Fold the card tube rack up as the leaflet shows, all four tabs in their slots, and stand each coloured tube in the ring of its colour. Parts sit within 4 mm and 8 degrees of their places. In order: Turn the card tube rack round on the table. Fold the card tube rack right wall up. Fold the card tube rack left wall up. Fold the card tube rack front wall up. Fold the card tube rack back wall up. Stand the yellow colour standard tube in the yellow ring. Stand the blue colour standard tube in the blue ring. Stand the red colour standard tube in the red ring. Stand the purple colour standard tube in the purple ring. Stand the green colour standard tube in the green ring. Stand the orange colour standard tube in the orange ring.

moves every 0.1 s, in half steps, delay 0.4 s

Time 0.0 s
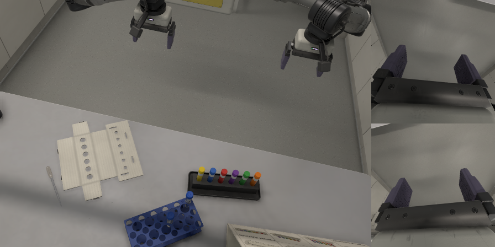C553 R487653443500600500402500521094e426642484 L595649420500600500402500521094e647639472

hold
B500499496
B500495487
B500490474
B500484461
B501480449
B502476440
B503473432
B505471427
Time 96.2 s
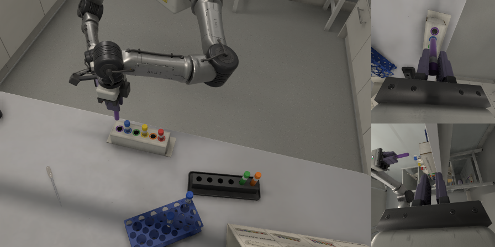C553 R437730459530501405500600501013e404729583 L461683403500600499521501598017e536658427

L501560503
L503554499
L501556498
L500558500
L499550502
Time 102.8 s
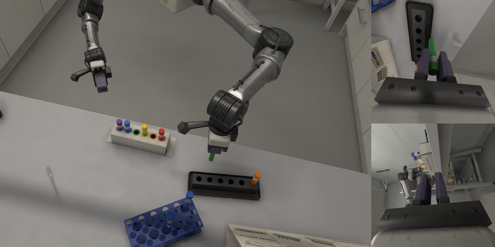C553 R437730459530501405500600501013e404729583 L533688375500600499512501599017e579652443

L386484554502506501500
L384494553500506500500
L390502549500506500500
L404506541
L428506529501504503500e448508484
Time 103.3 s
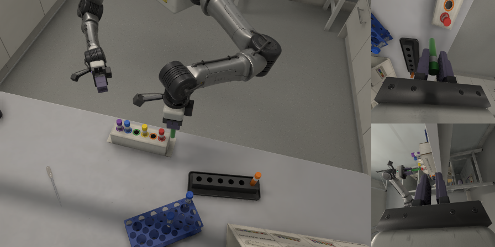C553 R437730459530501405500600501013e404729583 L503682390500600500516500599017e569654437

L452506518e463504490
L477504508e483500495
L492502503500500500500
L500500500
hold
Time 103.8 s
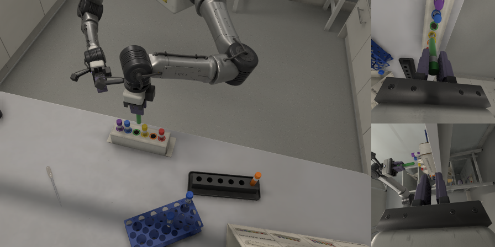C553 R437730459530501405500600501013e404729583 L478682401500600500521500598017e552659430

L500502500
L499516502
L501532503
L503548503
L501556503500502500500
L502552501
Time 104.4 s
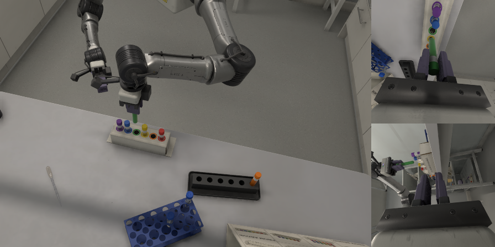C553 R437730459530501405500600501013e404729583 L476683401500600500521500598017e550659430

L502544501
L499544502
L497548503
L497552501
L498550499
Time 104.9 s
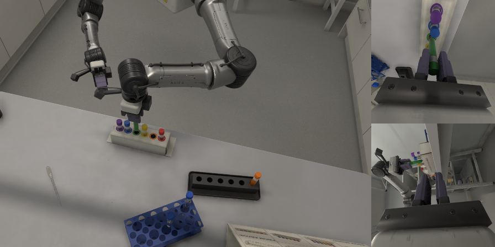C553 R437730459530501405500600501013e404729583 L476696402500600500522500598017e552662431

L500540500
L504528501500500500514
L504514500
hold
hold
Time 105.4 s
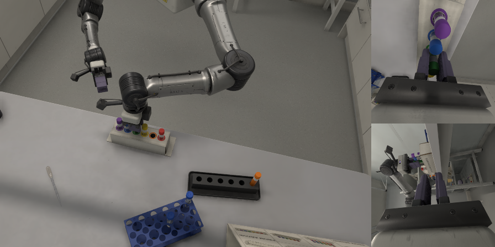C553 R437730459530501405500600501013e404729583 L476709402500600500522500598017e552666431

hold
hold
L497498501
L496480500
L496460499500500500506
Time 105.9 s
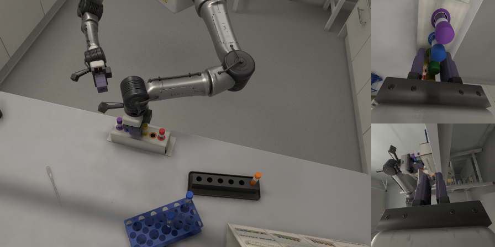C553 R437730459530501405500600501013e404729583 L476712402500600500522500598031e553667432

L506442496
L521436491
L559456476500496500500
L595482460
L621498451500494500500
L627498447500494500500
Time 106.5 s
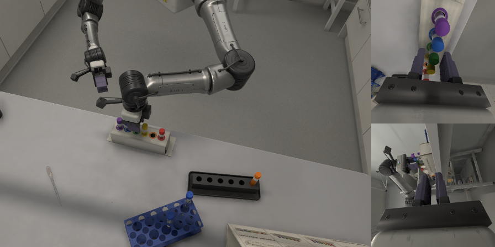C553 R437730459530501405500600501013e404729583 L476704402500600500522500598031e552665431

L625500444500494500500
L625502444500494500500
L623502446500494500500
L622502447499494497500
L622500447499494497500
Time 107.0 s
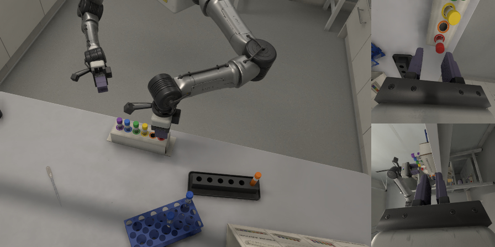C553 R437730459531501405500600501013e404729583 L501698392500600500518500598037e569658437

L623498446498494499500
L625498444500494500500
L623502446500496500500
L609504449498496499500
L591504456498496499500
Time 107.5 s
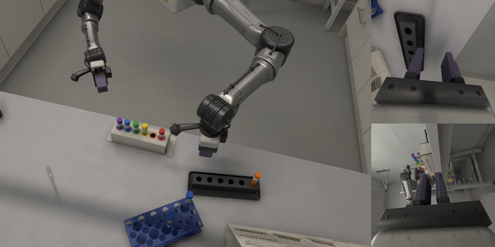C553 R437730459530501405500600501013e404729583 L535699377500600500512500599037e581651444

L564502469
L540500481501498498500
L517502490
hold
hold
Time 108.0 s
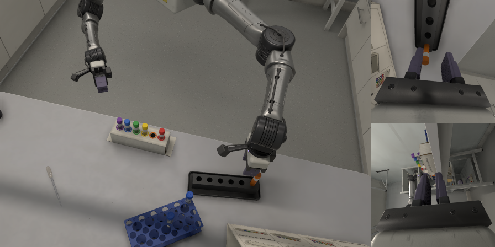C553 R437730459530501405500600501013e404729583 L566699363499600500508500600037e580652444

hold
L500512500498498499496
L499528497
L499542497
L496548499
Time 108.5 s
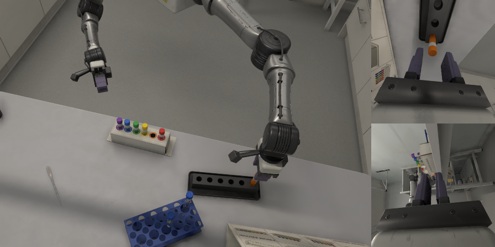C553 R437730459530501405500600501013e404729583 L571699361500600500507500600037e578653442

L499544502
L501532503
L501516503
L502504501500500500496
hold
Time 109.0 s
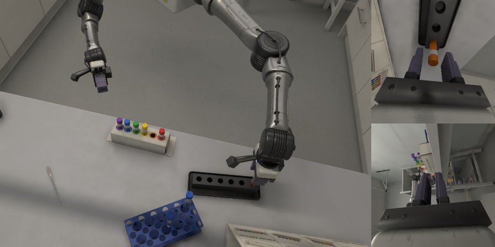C553 R437730459530501405500600501013e404729583 L571707360500600500506500600037e577655442

L500498500500500500496
hold
L500500500500500500496
hold
L500500500500500500496
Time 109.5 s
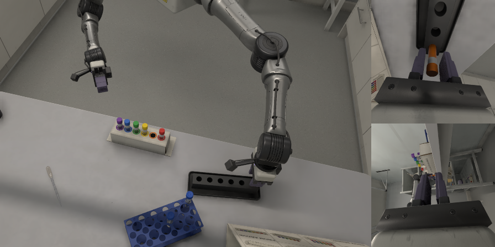C553 R437730459530501405500600501013e404729583 L571712361500600500506500600029e577656442

hold
L500500500500500500496
hold
L500498500
L500482500
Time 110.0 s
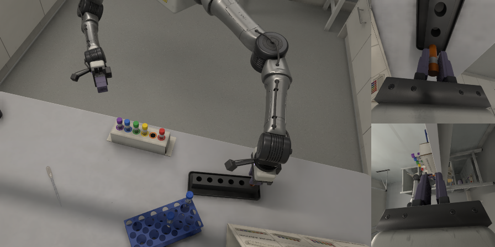C553 R437730459530501405500600501013e404729583 L571711361500600500506500600018e577656442

L503462499
L501438498
L493424501
L465432516500502500500
L436452531500504500500
L412470543502506501500
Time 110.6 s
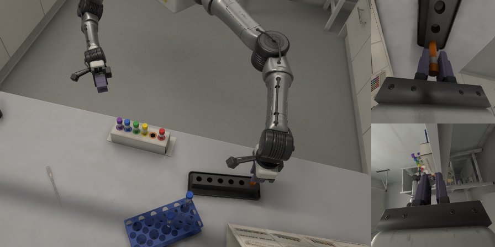C553 R437730459530501405500600501013e404729583 L571706361500600499506500600017e578655442

L399482548502506501500
L391486551502506501500
L387486552501506503500
L386484554501506503500
L388484554502506501500
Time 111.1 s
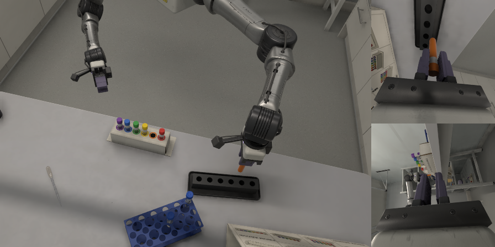C553 R437730459530501405500600501013e404729583 L556692367501600499509501600017e582650445

L387484552502506501500
Re500502500 L388484550502506501500e463514474
L388484548502506501500e453514473
L385482547499506502500
L394494544500506500500
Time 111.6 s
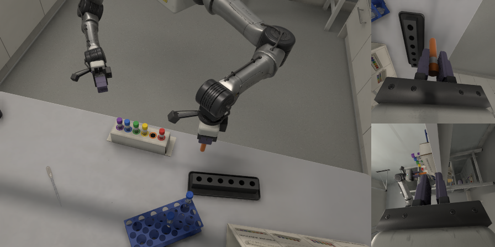C553 R437730459530501405500600501013e404729583 L527687382501600499515501599017e580651444

L412502538
L437504529502504501500
L460502519
L479500509
hold
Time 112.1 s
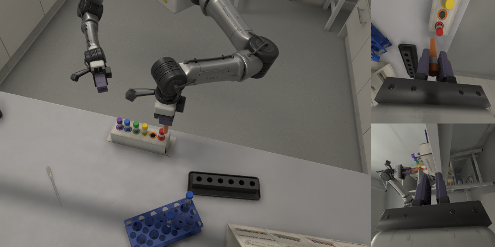C553 R437730459530501405500600501013e404729583 L498684394500600499520501598017e567655436

hold
hold
L501520503500502500500
L498542506
L496556509500502500500
L496560509
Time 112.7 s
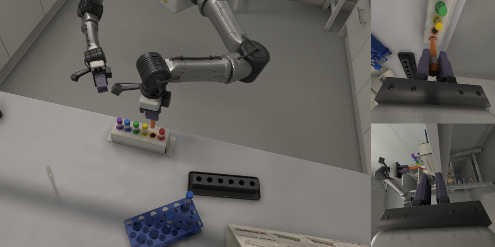C553 R437730459530501405500600501013e404729583 L490684397500600500521500598017e561658433

L498556506
L499550504
L499556504
L499562504
L499550504
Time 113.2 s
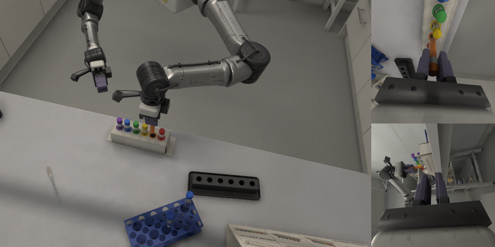C553 R437730459530501405500600501013e404729583 L490695399500600500522500597017e562660434

L500534500500500500515
L501516498
hold
L500500500
hold
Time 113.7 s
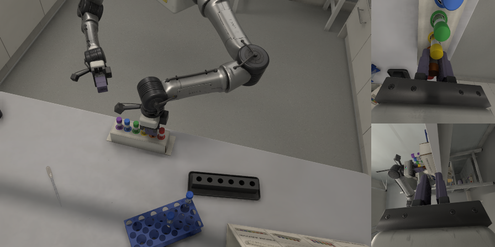C553 R437730459530501405500600501013e404729583 L489710400500600500522500597017e563664435

hold
L500496500
L500480500
L501458503500500500518
L502434505e506478500
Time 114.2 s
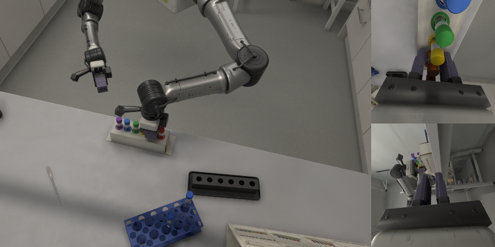C553 R437730459530501405500600501013e404729583 L489712400500600500522500597032e563664435

Re500500500 L506420513e508472501
L513428544
L519446576
L524456598
L524458602
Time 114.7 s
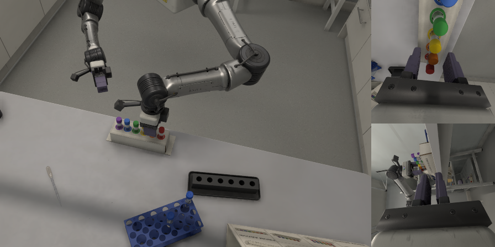C553 R437730459530501405500600501013e404728583 L490704400500600500522500597050e564662435

L523460599
L520466590
L516476569
L512484546
L506492524
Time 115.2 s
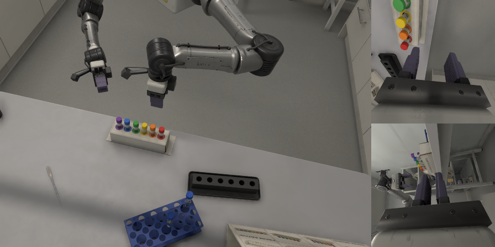C553 R437730459530501405500600501013e404729583 L495688420500600499522501597050e573654439

hold
hold
hold
hold
hold
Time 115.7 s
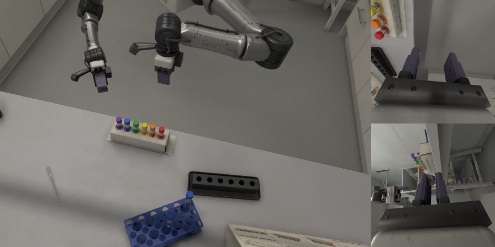C553 R437730459530501405500600501013e404729583 L498682436500600500522500597050e578651442

hold
hold
hold
hold
hold
